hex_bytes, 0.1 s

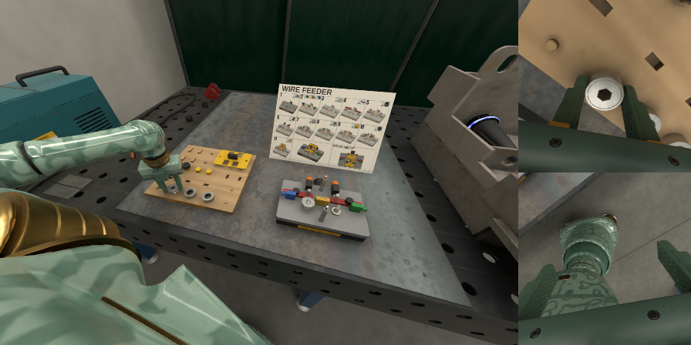R 306 161 15, 0 100 0, 82 0 -57, 110. L -298 453 392, 0 100 0, 96 0 28, 38. Base. Head 35 44. Camera 494, 0 70 72, 100 0 0

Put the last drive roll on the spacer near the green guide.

8008008008008008000007E4846797800800800BBD800800800800800
